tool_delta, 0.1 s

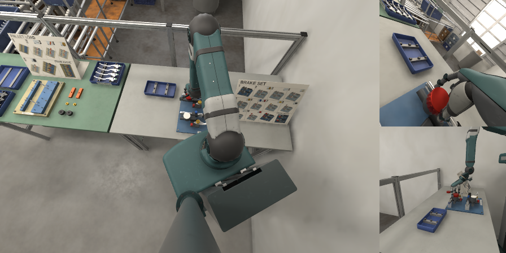R -3 880 585, 0 100 1, -20 -1 98, 25, tips -4 17 125, 36 69 126, 6 44 68. Base. Head -25 68. Camera 1002, 0 93 37, 100 0 0

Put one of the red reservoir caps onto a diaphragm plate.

R500500500500500500487t512512500i491489497m500500500 B500500500
